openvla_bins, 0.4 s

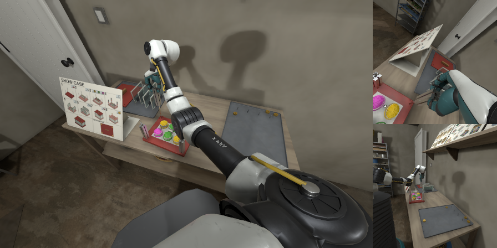R -169 -188 675, 2 67 74, -92 -28 28, 20, tips 16 29 124, 24 64 126, 6 64 125, -10 42 59, -22 40 54. Base. Camera 637, 1 -65 -76

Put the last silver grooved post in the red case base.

128 131 131 129 128 128 14 128 128 128 128 128 128 128 128 128 128 128 128 128 128 128 128 128 128
